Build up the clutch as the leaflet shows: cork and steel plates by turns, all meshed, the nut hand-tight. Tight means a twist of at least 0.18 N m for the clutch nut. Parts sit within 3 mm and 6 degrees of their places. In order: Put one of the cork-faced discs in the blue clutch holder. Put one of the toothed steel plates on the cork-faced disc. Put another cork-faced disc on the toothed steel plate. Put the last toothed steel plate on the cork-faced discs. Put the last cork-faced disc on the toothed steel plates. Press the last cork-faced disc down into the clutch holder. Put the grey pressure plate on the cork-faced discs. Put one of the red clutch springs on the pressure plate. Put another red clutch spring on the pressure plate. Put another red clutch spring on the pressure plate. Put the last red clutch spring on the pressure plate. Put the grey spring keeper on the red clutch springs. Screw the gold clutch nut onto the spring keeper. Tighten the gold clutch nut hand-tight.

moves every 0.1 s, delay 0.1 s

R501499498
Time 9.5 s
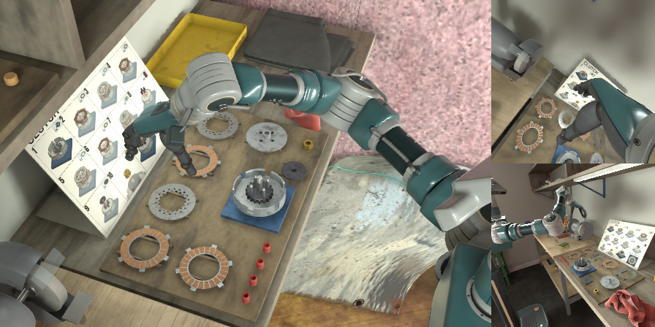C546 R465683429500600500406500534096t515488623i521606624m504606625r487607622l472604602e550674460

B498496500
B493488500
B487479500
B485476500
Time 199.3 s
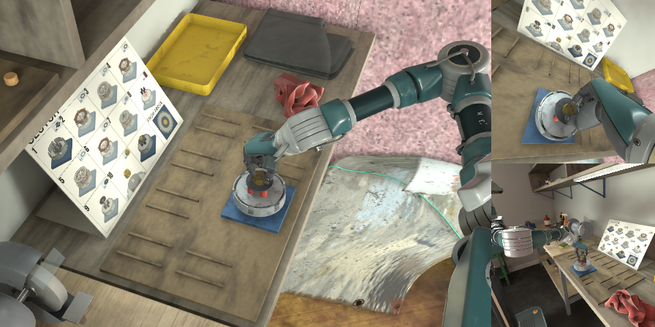C546 R510739472499600500427499568008t515531624i515563626m506544572r490540564l479540558e604672481

R501500498500550500500m500500497r500500497l501500498e452488495
R501500497501556500500m500500497l500500498
R501500497501558499500m500500497r500500497l500500498
R501500497500558499500
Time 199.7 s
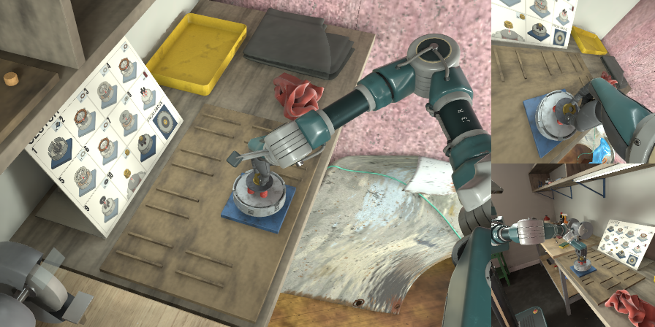C546 R509739472499600500477499597008t515531624i515563626m506544569r490540561l479540555e590669479

R501500497500558499500m500500497r500501497l500501498
R500500497500557499500e459502485
R500501497500557499500m500500497r500501498l500501498e464497484
R500501497500558500500e468496484
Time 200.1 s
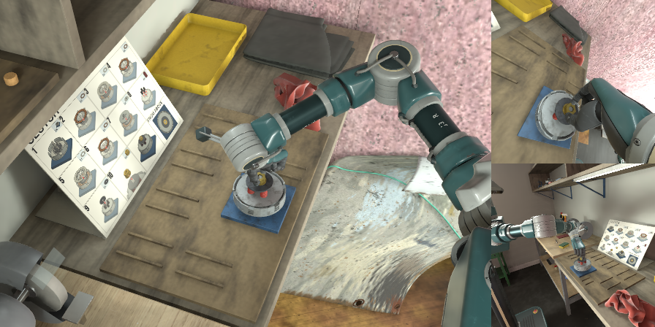C546 R509739471500600501553499585007t515531624i515563626m506544566r490541558l478541553e571669474

R500501497500558500500t504532486m500501498r500501498l500501498e474499486
R499501498499558501500
R499501498499557501500
R499501498500557501500m500500499r499502499
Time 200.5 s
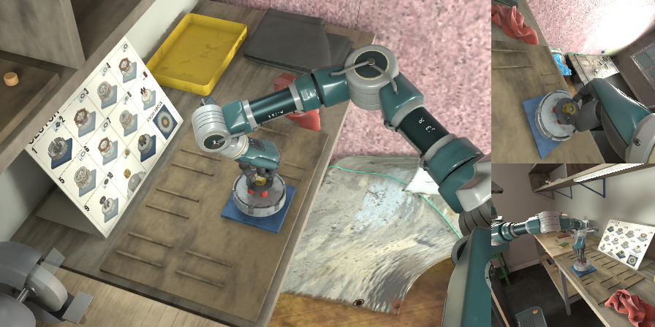C546 R509739471501600501598499521008t515531624i515563626m506545563r490542556l478542551e561669468

R499501498500558501500
R499501498500558501500
R499501499500558501500e519506510
R499501499500558501500
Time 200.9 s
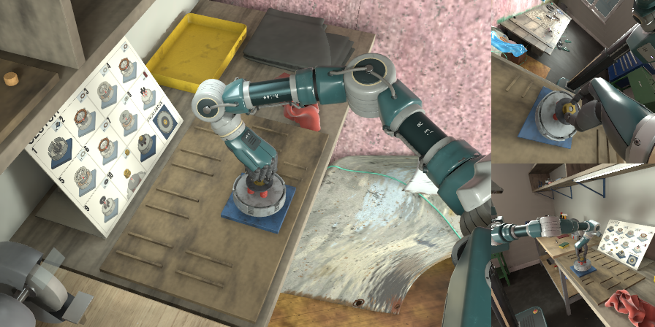C546 R509740471501600500583499445008t516531624i515563626m506545563r490543555l478542551e563674470

R499501499500558502500
R500501499500558502500
R500501500500558502500
R499501500501559501500
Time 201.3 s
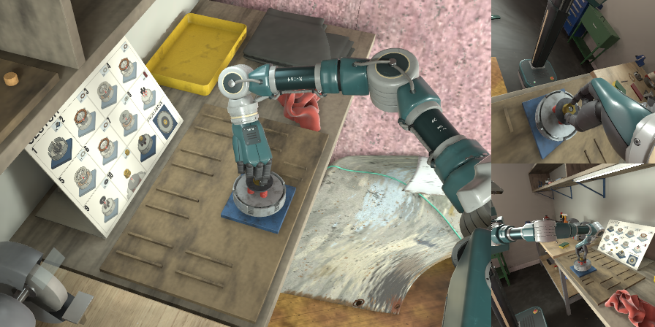C546 R509740471501600500520500402008t514530624i516562626m506545562r490543555l478542551e576675476

R499500500501556502500
R499500500500544502500t510533486i506466483
R499500500500531502500
R498500501501520502500t514533486
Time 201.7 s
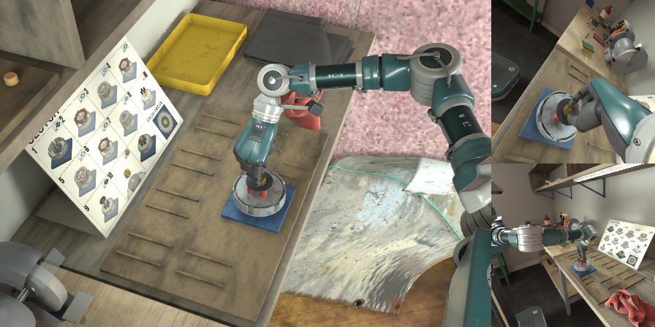C546 R510739471501600499450500413008t508531623i517562626m506545562r490543555l478542551e596675480

R498500501501513502500
R499500501501507502500t515534485i505468484
hold
Rt516534485
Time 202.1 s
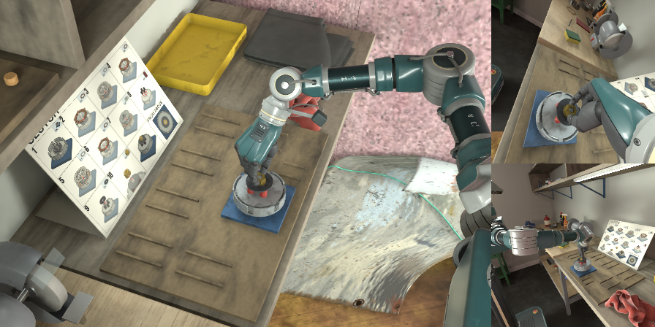C546 R510739471500600499434499425008t508530623i517561625m506545562r490543555l478542551e601676481

hold
Rt517534485i505468484
R499500501501504501500
R499500501501508500500
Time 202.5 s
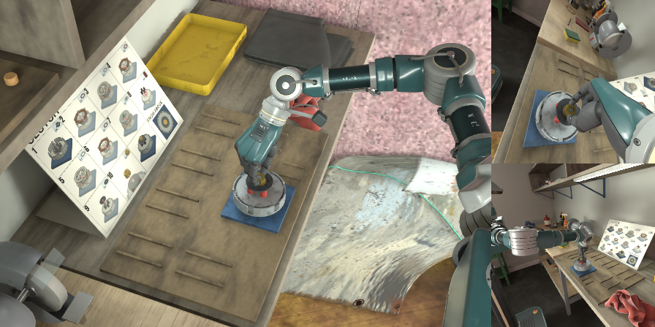C546 R509739471500600499434499425008t510530624i517561625m506545562r490543555l478542551e602676481

R500500501501512500500
R500500501501513501500t516535484
R500499501501515501500
R501500501501518501500
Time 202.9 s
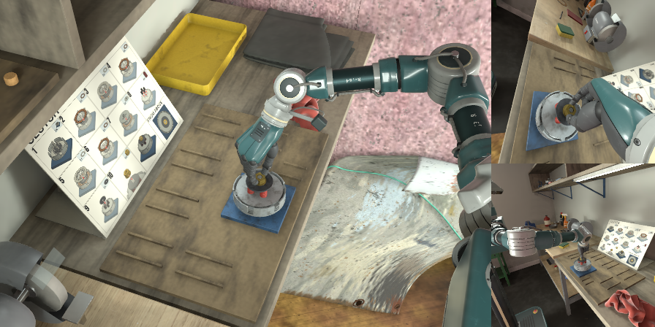C546 R509739471501600499425500434009t511529624i516561625m506545562r490543555l478542551e604676481

R501500501501519501500
R501500500501516501500t516536484i505469485
R501500500500510501500
R501500500500505501500
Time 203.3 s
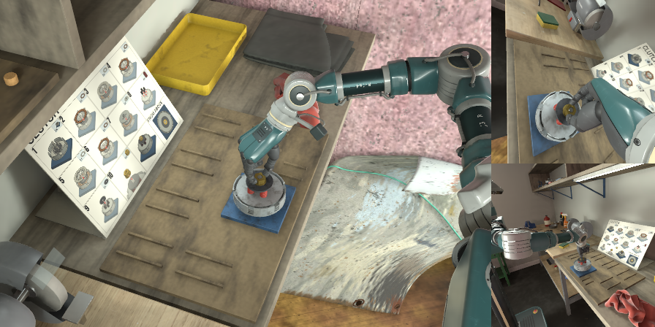C546 R509739471500600500412500452009t511529624i516561625m506545562r490543555l478542551e609676481

Rt517535483i505468484
hold
hold
R501499500500498500500t510519494i502483494
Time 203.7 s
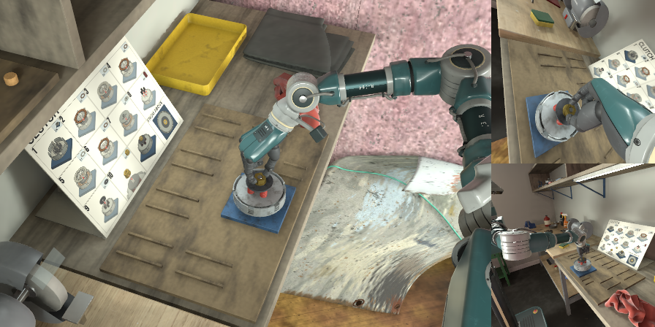C546 R509739471499600499411499455008t512530624i517562626m506545562r490543555l478542551e610676481

R500499500500494500500t499500500i501500500
R500500500501483500500t500499500i501501500
R500500500501472500500t500498500i500501500e477498501
R500500500500463500500t500498500i500501500
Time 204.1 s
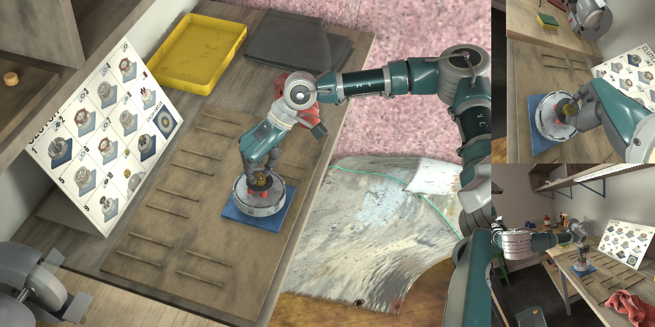C546 R509739472500600500419500442011t512528624i517565626m506545562r490543555l478542551e606676481

R499500499500458500500t500497500i500501499
R500500498500455500500t501493500i499506499m500499504r500498504l500499503
R500499497500454500500t502495500i498506499m500499506e453500494
R500499497499455500500t503497500i498506499m500501507r500498507l501498506
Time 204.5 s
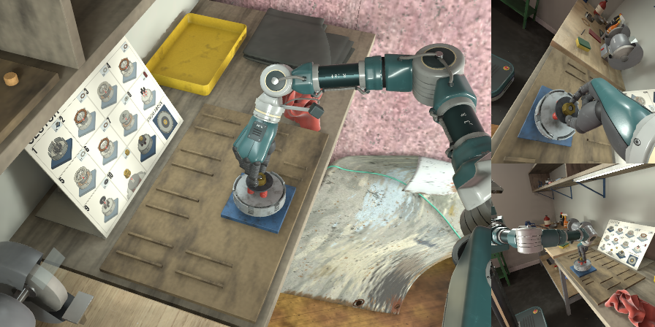C546 R509740472500600500457500410016t512525624i517567625m506544563r490543556l478542551e594676480

R499499498500456500500i498502500m500500506r500500504l501499504
R500500498500459500500i499500500m500500506r500500504l500500503
R500499498500464500500i500498501l500500502
R501499498500478499500r500500502
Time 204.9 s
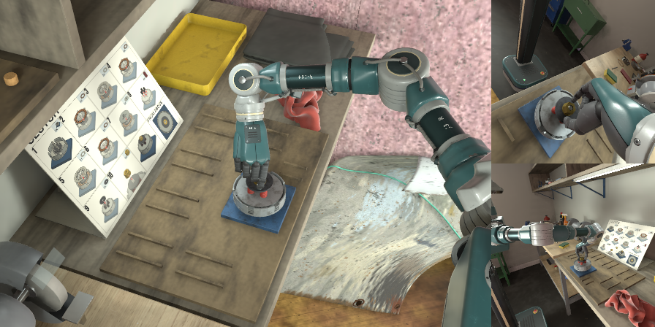C546 R509740472499600499522499403021t514522624i515573625m507544572r490541563l478540557e575676476

R501499499501491499500r500500502
R501499499l501500501
Rr500499501
Rr500499501
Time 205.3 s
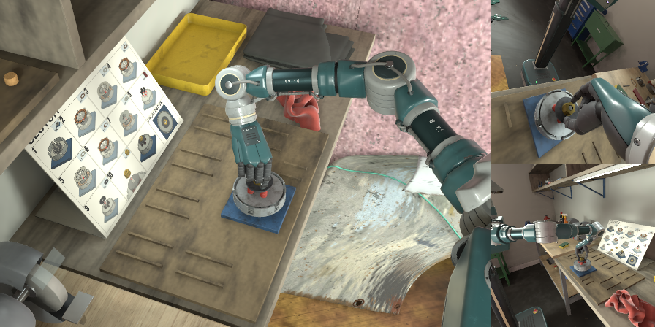C546 R509740472500600499535499407020t514522624i515571626m507544574r490541565l478540558e573676475

R501499498500501500500t501504501i500493500l500499501
R501499498500504500500
R501499499500506500500i500493499
R501499499500507500500t500505500i501493500
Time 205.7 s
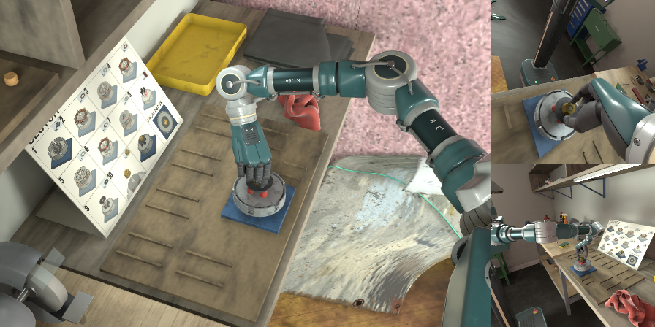C546 R509740471501600499532499405014t515525625i515566626m507544574r490540566l478539560e573676475

R501499499500507501500t500506500i500498500
R501499499500506501500
R501499499500506500500t500502499i500494498
R501499499500506500500t502513496i503481494m500500499r500500499l501501499
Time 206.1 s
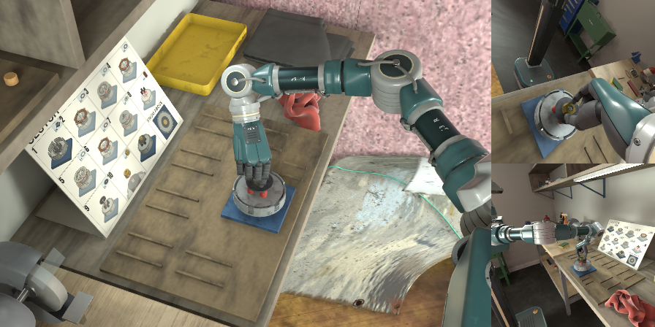C546 R509740472500600499523499403010t515529625i515565626m507544574r490540566l478539560e576676476

R501499499501510500500t503525490i505469488m500500497r500500497l501500497e507496502
R500499499501515500500t504534485i507463482
R501499499500521500500t505534485m500500497r500500497l501500497
R501499500500525500500m500500497r500500497l501501497
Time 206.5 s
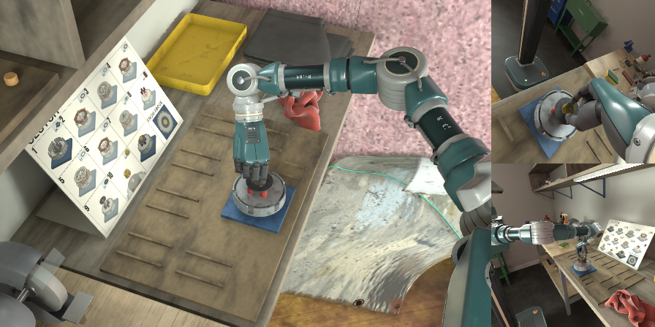C546 R509740471501600499508499400008t513530624i517562626m507544571r490540563l479539557e579675477

R501498500500526501500t508533485m500500497
R500498500501524501500t511533485m500500497r500500497l500500498
R499498500501520501500t513533485m500500497r500501497l500500498
R499498500501516501500t516533486m500500497l500500498
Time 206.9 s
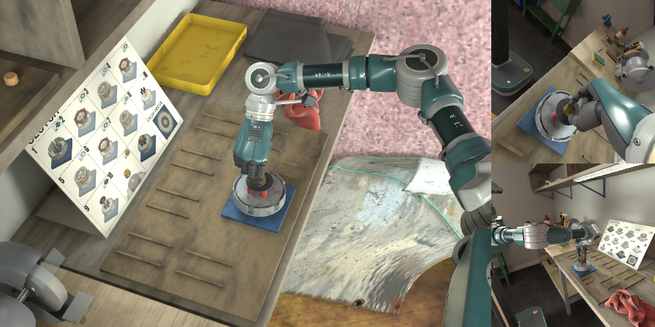C546 R510740471500600499473499404006t506532623i518562626m507544567r490540560l479540554e590675480

R499498500500511501500
Rt519533485m500500497r500501498l500501498
hold
Rt521534484m500501498r500501498
